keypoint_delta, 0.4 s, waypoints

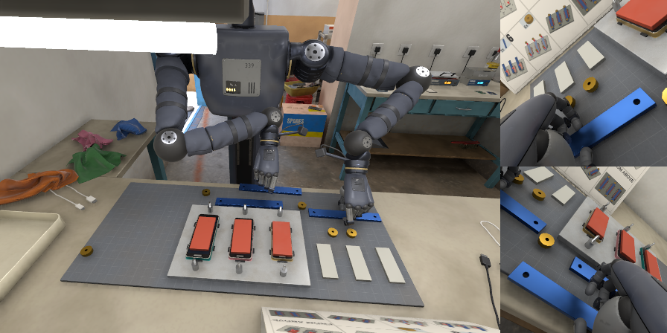R 77 511 575, 0 100 0, -10 0 -99, 20, tips 16 22 106, 17 70 107, 6 43 73, -10 40 65, -21 39 59. L 288 530 468, 0 100 0, 8 0 100, 13, tips 17 -27 106, 17 -66 107, 7 -45 63, -10 -43 56, -22 -42 51. Base. Camera 533, 1 60 80, 100 -2 0

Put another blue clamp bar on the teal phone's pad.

R501507499500500505499500496t500499500i500502501m500500501r500500501l500500501 L500502500499500487502500513t501493497i501508497m500500500r500500500l500500500 B500500500
